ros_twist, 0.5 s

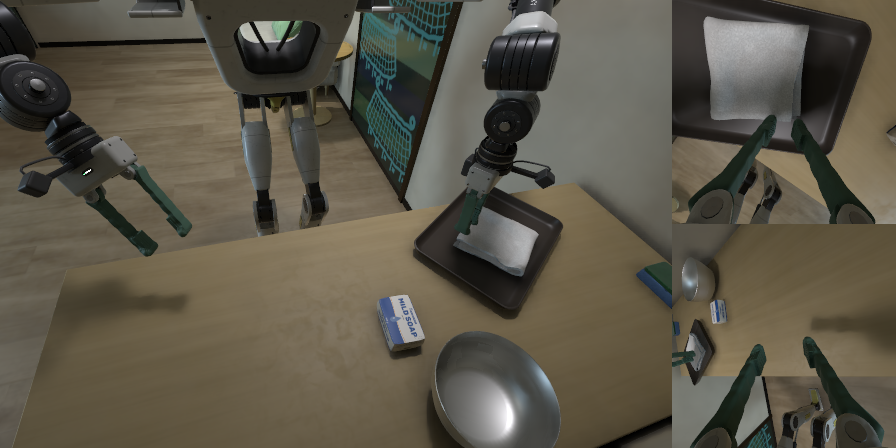R 631 -299 998, 40 44 -80, -4 -87 -50, 60. L 671 301 928, 6 4 -100, 53 -85 0, 25. Camera 1045 -147 1429, -64 24 -73, 28 96 7

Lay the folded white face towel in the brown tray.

right_twist: {linear: {x: 0.000, y: 0.000, z: 0.000}, angular: {x: 0.00, y: 0.00, z: 0.00}}
right_gripper: {position: 0.060}
left_twist: {linear: {x: 0.040, y: 0.029, z: -0.046}, angular: {x: -0.06, y: 0.11, z: 0.00}}
left_gripper: {position: 0.000}
